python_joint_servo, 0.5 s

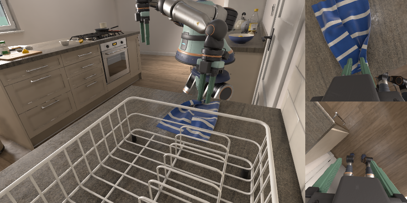R joints 122 -4 -102 73 -56 87 -108, 404 74 1093, 0 0 -100, 0 -100 0, 80. L joints 106 -4 105 113 90 70 98, 318 516 942, 15 8 -99, 44 -90 -1, 21. Torso joints 348. Camera 650 995 1236, -24 -85 -47, -95 30 -5
right.servo_j([2.121, -0.067, -1.784, 1.271, -0.974, 1.519, -1.879])
right.gripper.move(0.080)
left.servo_j([1.855, -0.074, 1.826, 1.968, 1.565, 1.214, 1.708])
left.gripper.move(0.021)
torso.move(0.348)

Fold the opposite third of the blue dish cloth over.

right.servo_j([2.120, -0.066, -1.785, 1.272, -0.974, 1.518, -1.879])
left.servo_j([1.865, -0.026, 1.790, 1.926, 1.550, 1.225, 1.742])
left.gripper.move(0.022)
